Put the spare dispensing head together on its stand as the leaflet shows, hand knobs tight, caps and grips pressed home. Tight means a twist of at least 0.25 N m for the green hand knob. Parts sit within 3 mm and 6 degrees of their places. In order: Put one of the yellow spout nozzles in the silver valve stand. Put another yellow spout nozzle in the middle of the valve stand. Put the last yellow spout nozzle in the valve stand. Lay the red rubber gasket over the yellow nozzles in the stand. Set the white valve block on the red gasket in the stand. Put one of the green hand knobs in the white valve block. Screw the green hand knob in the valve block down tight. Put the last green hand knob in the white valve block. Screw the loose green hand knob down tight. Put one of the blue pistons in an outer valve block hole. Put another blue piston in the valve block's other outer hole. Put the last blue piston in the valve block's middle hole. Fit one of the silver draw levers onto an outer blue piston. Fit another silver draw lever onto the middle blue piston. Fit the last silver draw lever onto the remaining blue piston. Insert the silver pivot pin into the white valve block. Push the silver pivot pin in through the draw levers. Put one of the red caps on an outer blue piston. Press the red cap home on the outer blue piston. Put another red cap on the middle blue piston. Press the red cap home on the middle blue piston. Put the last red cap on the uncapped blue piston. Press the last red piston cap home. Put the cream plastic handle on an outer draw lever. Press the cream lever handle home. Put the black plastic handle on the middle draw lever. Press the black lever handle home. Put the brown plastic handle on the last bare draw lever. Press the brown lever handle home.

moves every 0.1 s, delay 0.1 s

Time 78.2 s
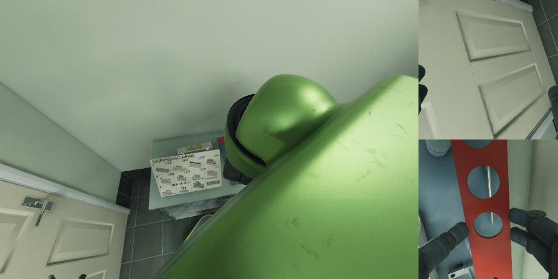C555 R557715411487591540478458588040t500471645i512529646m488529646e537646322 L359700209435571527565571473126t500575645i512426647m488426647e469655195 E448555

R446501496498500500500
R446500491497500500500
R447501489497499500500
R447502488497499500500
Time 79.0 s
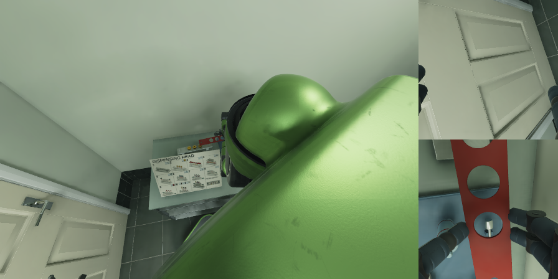C555 R522717406489593534477464590040t500471645i512529646m488529646e525649317 L359700209435571527565571473126t500575645i512426647m488426647e469655195 E448555

R447501490496500500500
R448500491496500500500
R449500492496500500500
R449503490494500499500
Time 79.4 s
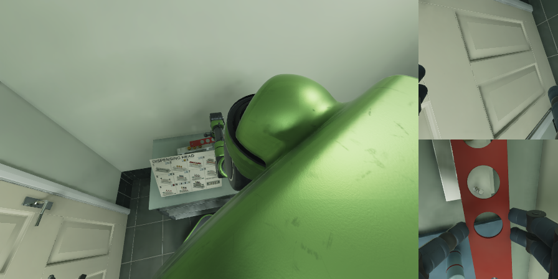C555 R505717403490595530477468592040t500471645i512529646m488529646e520649318 L359700209435571527565571473126t500575645i512426647m488426647e470655195 E448555

R450506488491500498500
R455510489487500497500
R462511492483500496500
R471511494482499496500
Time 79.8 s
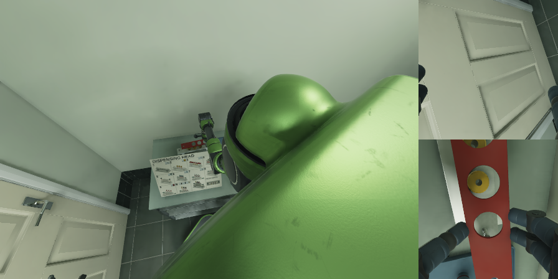C555 R490721400493598518476481595040t500471645i512529646m488529646e513645325 L359700209435571527565571473126t500575645i512426647m488426647e470655195 E448555

R478509496484500497500
R486507497488500498500
R492504498492500499500
hold
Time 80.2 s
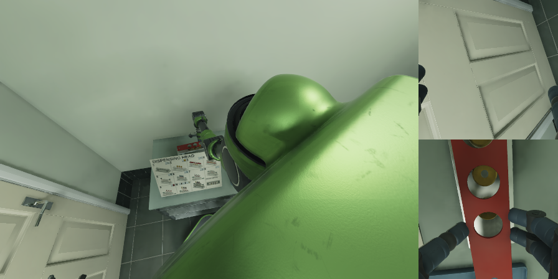C555 R484724398497600502475497597040t500471645i512529646m488529646e508636337 L359700208435571527565571473126t500575645i512426647m488426647e470655195 E448555

R499499498
hold
hold
hold
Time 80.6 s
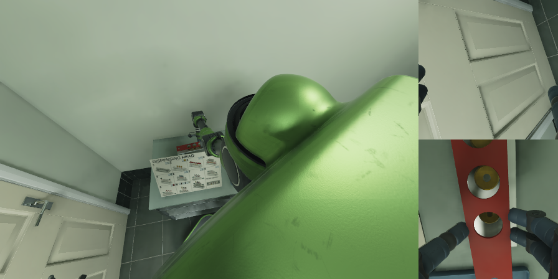C555 R484724398497600501475498597040t500471645i512529646m488529646e507635339 L359700208435571527565571473126t500575645i512426647m488426647e470655195 E448555

R500500500
R499501500
R499502500500500501500
R499502501
R499502501
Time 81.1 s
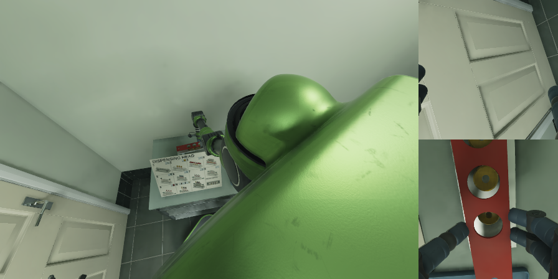C555 R483724399496600501475498597040t500471645i512529646m488529646e506634340 L359700208435571527565571473126t500575645i512426647m488426647e470655195 E448555

R500502501500500501500
hold
R500500500
hold
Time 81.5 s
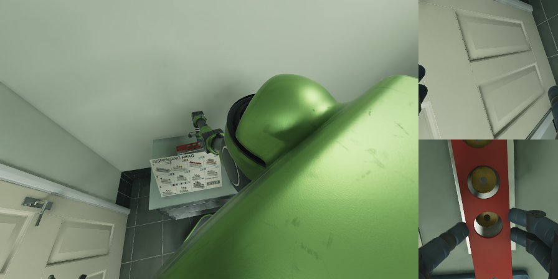C555 R483725399495600500475498597040t500471645i512529646m488529646e506632342 L359700208435571527565571473126t500575645i512426647m488426647e470655195 E448555

hold
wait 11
R501499498
hold
R502500497
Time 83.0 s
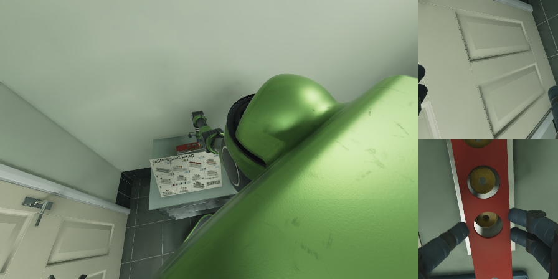C555 R483726399495600500475498597040t500471645i512529646m488529646e506632342 L359700208435571527565571473126t500575645i512426647m488426647e470655195 E448555

R502500497
hold
hold
hold
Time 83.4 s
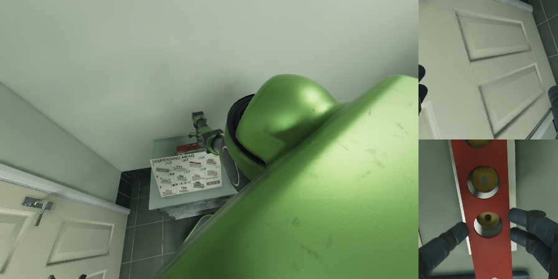C555 R484726399495600500475498597040t500471645i512529646m488529646e506633341 L359700208435571527565571473126t500575645i512426647m488426647e470655195 E448555

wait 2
R501500499 L500501499
R501504499e499502502 L500505499e499504500
R501508499e499506502 L500509499e499508500
R500508498 L501509499
hold
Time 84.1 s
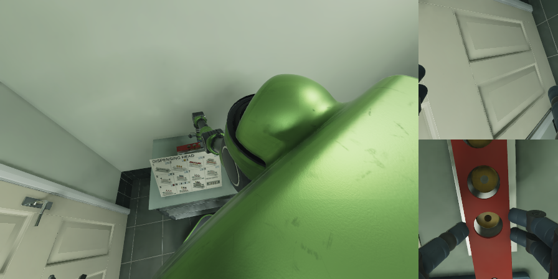C555 R484727399495600501475498597040t500471645i512529646m488529646e506634341 L359701209435571527565571473126t500575645i512426647m488426647e470656195 E448555

hold
hold
R501499499
R501501499e500503501 L500502498e499504500
R501506499t500519495i500482495m500482495e500508501 L500506499e499509500
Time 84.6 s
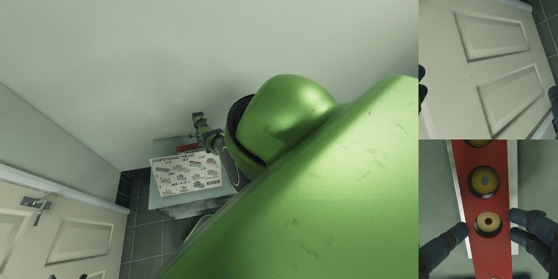C555 R484727399495600501475498597040t500471645i512529646m488529646e506632342 L359701208435571527565571473126t500575645i512426647m488426647e470655195 E448555

R500510499e500513500 L500511499e499513500
R500510499 L500510499
hold
hold
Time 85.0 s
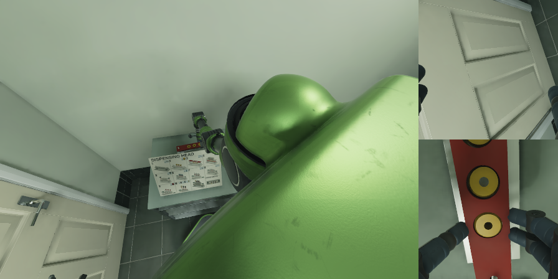C555 R479727403495600500476498597040t500471645i512528646m488528646e501633345 L353701213435571527565571472126t500575645i512426647m488426647e464655199 E448555

hold
hold
Rt500516496i500486496m500486496
Rt500506499i500495499m500495499
Rt500499500i500501500m500501500
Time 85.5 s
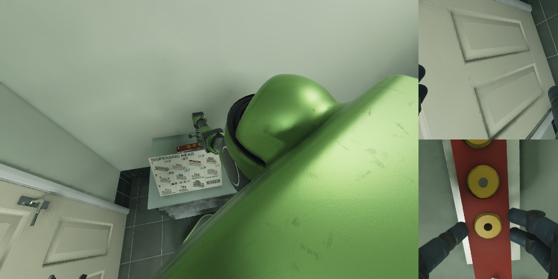C555 R479727403495600501476498597040t500471645i512528646m488528646e501632346 L353701213435571527565571472126t500575645i512426647m488426647e464655199 E448555

Rt500498500i500502500m500502500
Rt500497500i500503500m500503500
Rt500497500i500504500m500504500
Rt500491500i500508500m500508500
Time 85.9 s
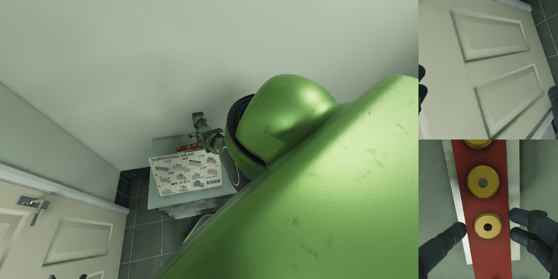C555 R479727403495600501476498597046t500468645i512531647m488531646e501632346 L353701213435571527565571472126t500575645i512426647m488426647e464655199 E448555

Rt500493500
Ri500506500
Rm500503500
hold
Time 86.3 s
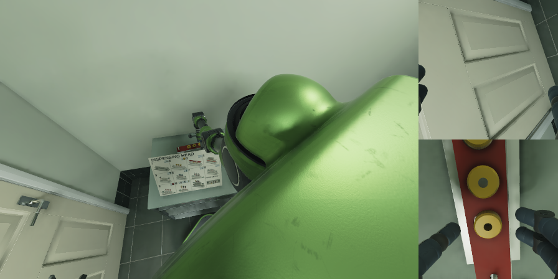C555 R479727403495600501476498597060t500461645i512538647m488538646e501632346 L353701213435571527565571472126t500575645i512426647m488426647e464655199 E448555

hold
R501498498500498500500e500503499
R501498498500497500500
R500497498500493499500
R500496499500489499500
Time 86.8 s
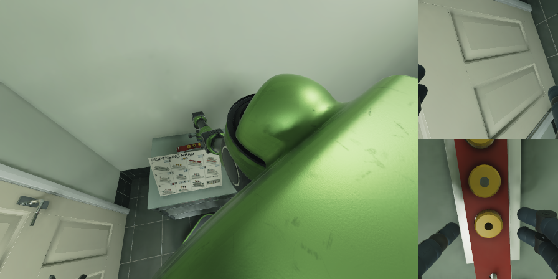C555 R479726402495600500473499596061t500461645i512539646m488539646e501633345 L353700213435571527565571472126t500575645i512426647m488426647e464655199 E448555

R499494499501484499500
R500492499501481498500
R500491498501478498500
R500491498500477498500
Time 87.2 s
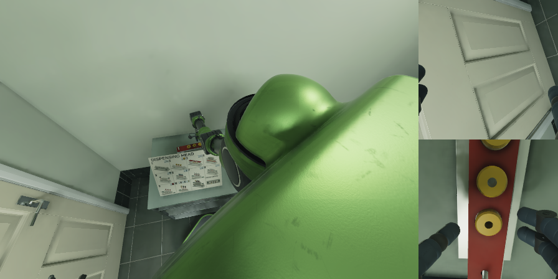C555 R479724402497600500454498589061t500461645i512539646m488539646e500634343 L353700213435571527565571472126t500575645i512426647m488426647e464655199 E448555

R501491498500477498500
R503491499500477498500
R505490499501477498500
R508490500501477499500
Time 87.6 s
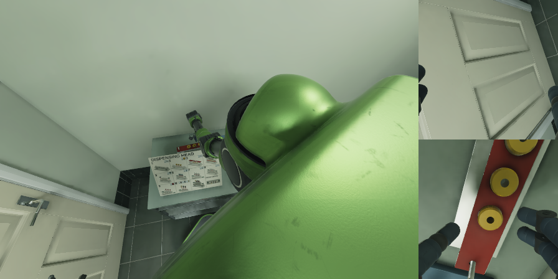C555 R480722403499600500433499574061t500460645i512539646m488539646e499636340 L353700213435571527565571472126t500575645i512426647m488426647e464655199 E448555

R512490500501477499500
R515490501500477499500
R519490502500477500500 L501500499
R522489503500477500500t500496500i500504500m500504500
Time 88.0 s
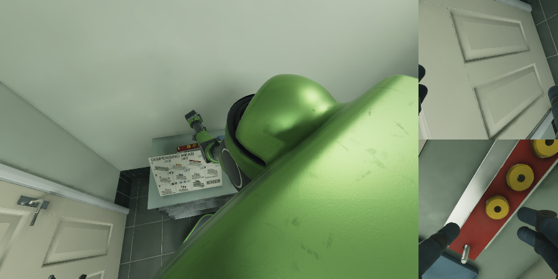C555 R484718403499600500416500554061t500460645i512539646m488539646e501640335 L354700213435571527565571472126t500575645i512426647m488426647e464655199 E448555

R525488502501477500500t500487500i500512500m500512500
R527487502501477500500t500479500i500520500m500520500
R531487501501477500500t500475500i500521500m500524500
R535487501500477500500t500476500i500521501m500522501
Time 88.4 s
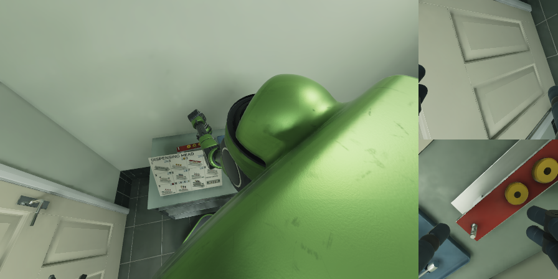C555 R492715404499600500405499530098t500441646i512556647m488557647e505644329 L354700213435571527565571472126t500575645i512426647m488426647e464655199 E448555

R542487499500478500500t500484500
R547487497500479500500i500511500m500509500
R553490495501483499500i500505499
R557493495501487499500
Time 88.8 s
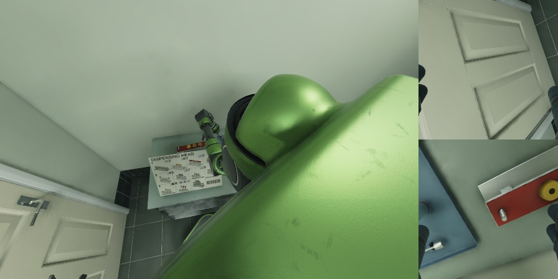C555 R507711404498600500400498507126t500425646i512573647m488573647e512648322 L354700213435571527565571472126t500575645i512426647m488426647e464655199 E448555

R560494494501490499500
R561493493500491499500
R561492491500492499500
R561493489500492499500
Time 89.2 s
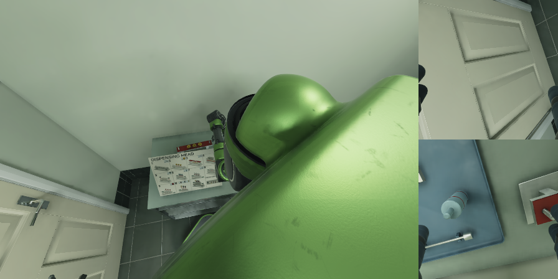C555 R526709402499600500400499495126t500425646i512574647m488574647e518651316 L353700213435571527565571472126t500575645i512426647m488426647e464655199 E448555

R561495489500492499500
R561495490501492499500
R561496491501493498500
R562497491501494498500
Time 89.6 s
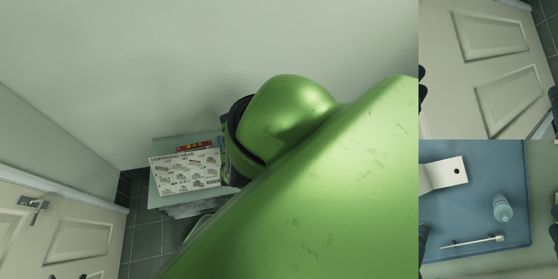C555 R546707399499600500401499487126t500425646i512574647m488574647e522653311 L353700213435571527565571472126t500575645i512426647m488426647e464655199 E448555

R563499490500495499500
R563500490500495499500
R564501490500496499500
R564501490501497499500
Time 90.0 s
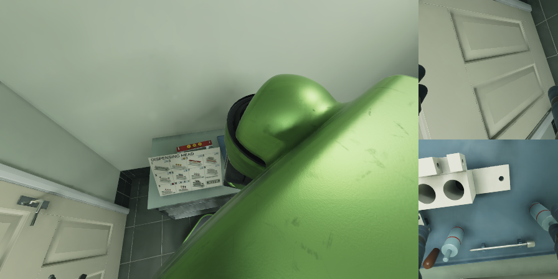C555 R566707397500600500402500481126t500425646i512574647m488574647e527653310 L353700213435571527565571472126t500575645i512426647m488426647e464655199 E448555

R557501490501498499500
R547500492500498499500
R532500494
R521500495500499500500
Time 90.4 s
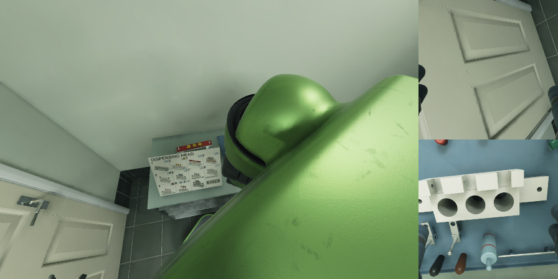C555 R583708394500600500402500478126t500425646i512574647m488574647e531652311 L353700213435571527565571472126t500575645i512426647m488426647e464655199 E448555

hold
hold
hold
hold
Ri500501500
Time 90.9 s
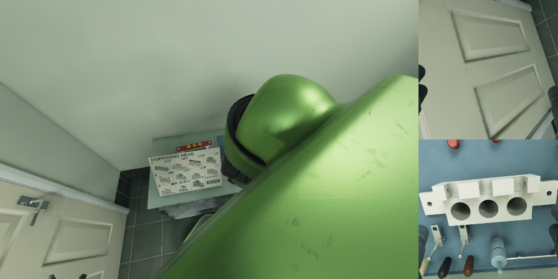C555 R585708394500600500402500478126t500425646i512574647m488574647e532652311 L353700213435571527565571472126t500575645i512426647m488426647e464655199 E448555

Rt500495498i500505498m500505498
Rt500486492i500514492m500514492
Rt500477485i500522486m500523486
Rt500477483i500524484m500524484
hold
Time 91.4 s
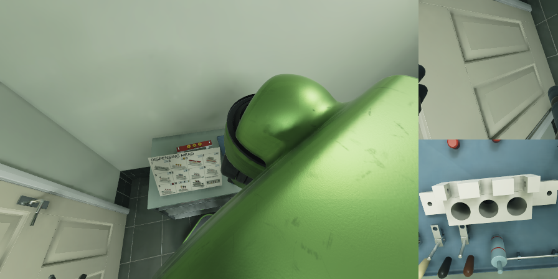C555 R585708394500600500402500478126t500405633i512594635m488594636e532652311 L353700213435571527565571472126t500575645i512426647m488426647e464655199 E448555

hold
Rm500503497
hold
R501500499t500505503i500496502m500496502
R500501499t500513509i500487508m500487508
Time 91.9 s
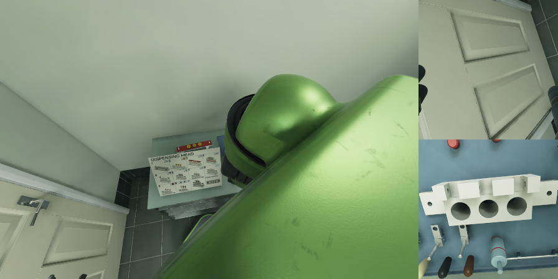C555 R585708394500600500402500478126t500400629i512601629m488601629e532652311 L353700213435571527565571472126t500575645i512426647m488426647e464655199 E448555

R500503499m500487508
R499507499t500505503i500490506m500490506
R499511499t500503502i500497502m500497502
R499516499i500498501m500498501
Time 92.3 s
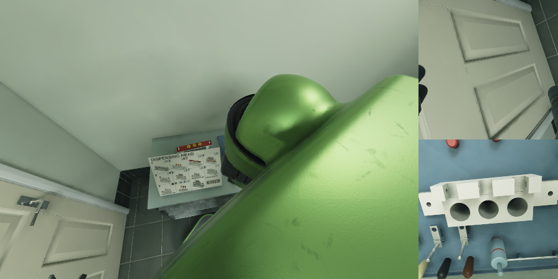C555 R585710394500600500402500478126t500410636i512589637m488589637e532652311 L353700213435571527565571472126t500575645i512426647m488426647e464655199 E448555

R500520499t500507505i500495503m500495503
R500522499t500501500i500498501m500498501
R500523499t500507504i500493504m500493504
R500523500t500497499i500501500m500501500
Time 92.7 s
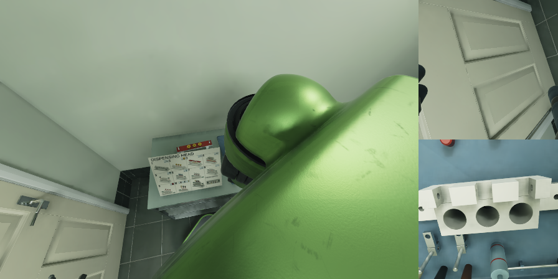C555 R585717394500600500402500478126t500415639i512586639m488585639e532651312 L353700213435571527565571472126t500575645i512426647m488426647e464655199 E448555

R500523499
R500521499t500496498
R500517498
R500512499
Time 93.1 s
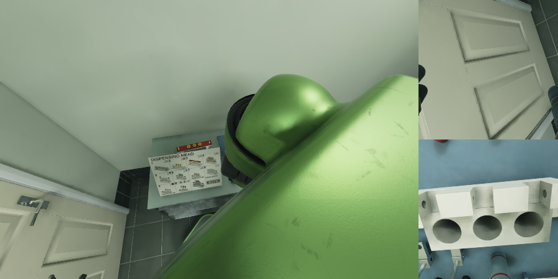C555 R585725394500600500402500478126t500412638i512587639m488586639e533651313 L353700213435571527565571472126t500575645i512426647m488426647e464655199 E448555

R500508499
hold
hold
hold
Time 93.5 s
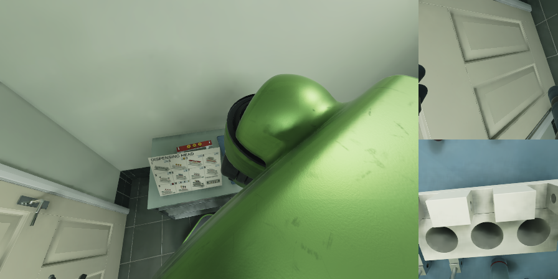C555 R585727394500600500402500478126t500412638i512587639m488587639e533651314 L353700213435571527565571472126t500575645i512426647m488426647e464655199 E448555

Rt500506504i500495503m500495503
Rt500507504i500494504m500494504
Rt500507504
Rt500506503i500495503m500495503
Rt500502501i500494503m500495503
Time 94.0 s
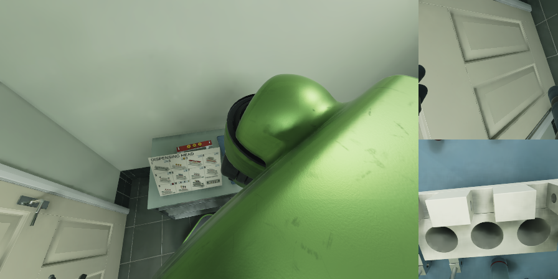C555 R585727394500600500402500478126t500418641i512582642m488581642e533651314 L353700213435571527565571472126t500575645i512426647m488426647e464655199 E448555

Rt500499499i500495503m500495503
Rt500498499i500495503m500495503
Ri500496502m500495502
Rt500498499i500499500m500499500
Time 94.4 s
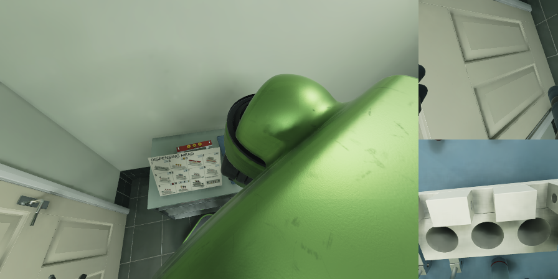C555 R585727394500600500402500478126t500417641i512577645m488577645e533651314 L353700213435571527565571472126t500575645i512426647m488426647e464655199 E448555

Rt500509504i500492503m500491503
Rt500521507i500484505m500483505
Rt500529509i500476507m500476507
Ri500477506m500476506
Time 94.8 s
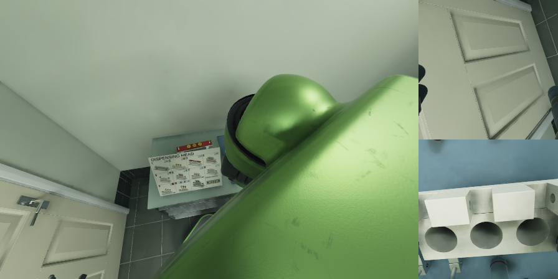C555 R585727394500600500402500478126t500421642i512573646m488573646e533651314 L353700213435571527565571472126t500575645i512426647m488426647e464655199 E448555

Rt500534509i500469504m500469504
hold
R501499499i500471504
R501497498
R501492499
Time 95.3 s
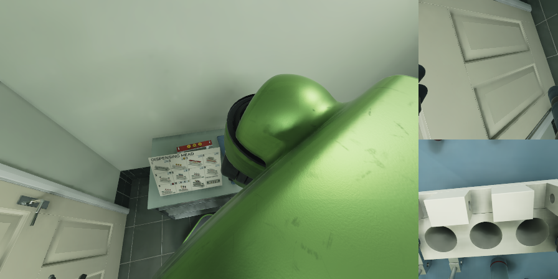C555 R585727394501600500402501478126t500421642i512570646m488570646e533651313 L353700213435571527565571472126t500575645i512426647m488426647e464655199 E448555

R501485499
R501477500
R501470499
R500462498
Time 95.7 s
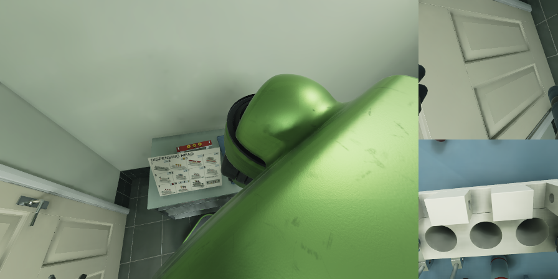C555 R585723394500600500402500478126t500421642i512570646m488570646e532651312 L353700213435571527565571472126t500575645i512426647m488426647e463655198 E448555

R499456499
R496453501
R491453503
R483458507
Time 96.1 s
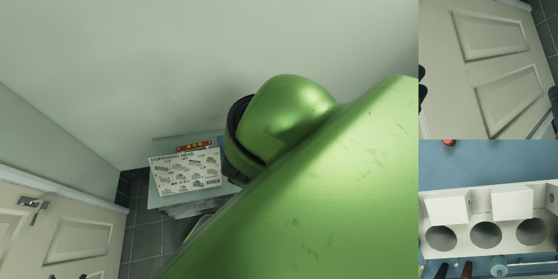C555 R584710394500600500402500478126t500421642i512570646m488570646e531652311 L353700213435571527565571472126t500575645i512426647m488426647e464655199 E448555

R474464511500499500500
R467474515
R462484519
R460491521500499500500
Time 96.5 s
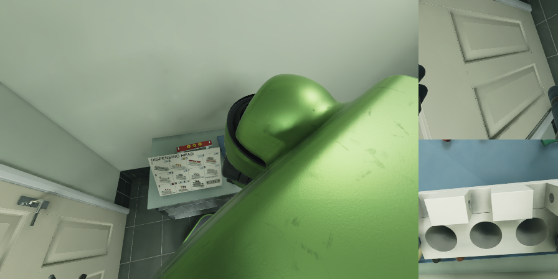C555 R576700398500600500403500477126t500421642i512570646m488570646e529651313 L353700213435571527565571472126t500575645i512426647m488426647e463655199 E448555

R459495521
R459496519500499500500
R460497518
R460497517500499500500
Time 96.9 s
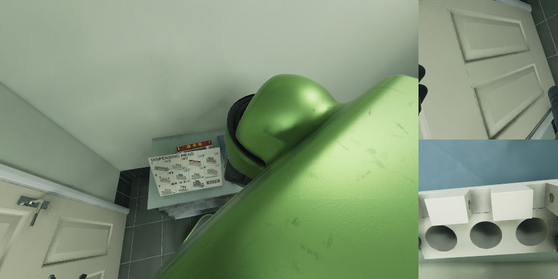C555 R563699405501600500403501477126t500421642i512570646m488570646e526650317 L353700213435571527565571472126t500575645i512426647m488426647e464655198 E448555

R459498514t500533510
R457498510
R456497507
R455497504500499500500
